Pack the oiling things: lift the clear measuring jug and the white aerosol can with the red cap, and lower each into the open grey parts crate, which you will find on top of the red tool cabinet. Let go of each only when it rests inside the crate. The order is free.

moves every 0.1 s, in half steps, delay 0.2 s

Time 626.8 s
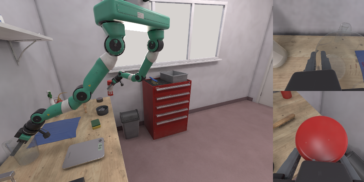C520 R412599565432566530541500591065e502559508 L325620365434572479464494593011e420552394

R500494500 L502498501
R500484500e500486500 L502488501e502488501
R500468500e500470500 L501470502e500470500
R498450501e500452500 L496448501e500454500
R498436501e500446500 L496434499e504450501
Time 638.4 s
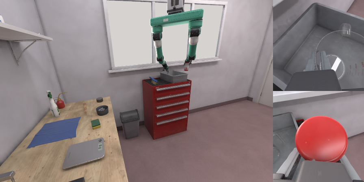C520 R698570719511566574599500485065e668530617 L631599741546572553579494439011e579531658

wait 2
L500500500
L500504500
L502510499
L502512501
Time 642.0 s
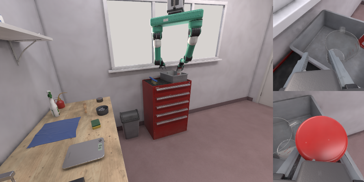C520 R669593717509571570599500487065e657532616 L610581729543566562582499443050e566540634

R497558482492500502500
R499538488 L496498499502500499500
R498524492
R499512496498500501500 L500500500
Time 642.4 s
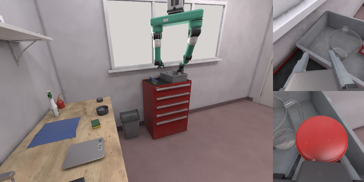C520 R669606714509575566599500486065e657530619 L606579728543564564583500444050e564541630

hold
hold
hold
R500504500500500500515
hold
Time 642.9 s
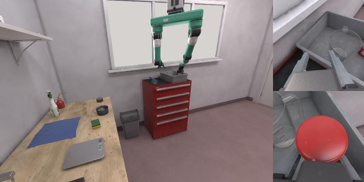C520 R668608713509575565599500486065e657529621 L605579728543564564583500444050e564541629

hold
hold
hold
R499496496
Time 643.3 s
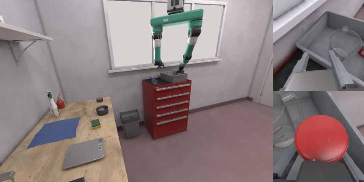C520 R668609713509575565599500486080e657528622 L606579728543564564583500444050e564541629

R498492492
R497484482
R495474472
R493462456502500499500
R489450445
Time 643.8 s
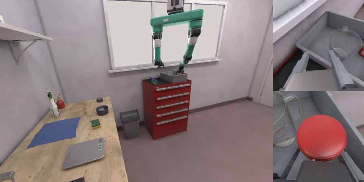C520 R668607711509575565599500486080e657530619 L606579728543564564583500444050e564541629

R488440431504500499500
R487434421506500498500
R487434412508500498500
R488438410508500498500
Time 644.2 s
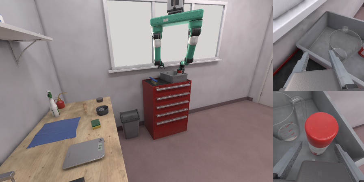C520 R667599702509574566599500486080e655537605 L606579728543564564583500444050e564541629

R491446420508500498500
R492456432
R495470450506500498500
R497480466
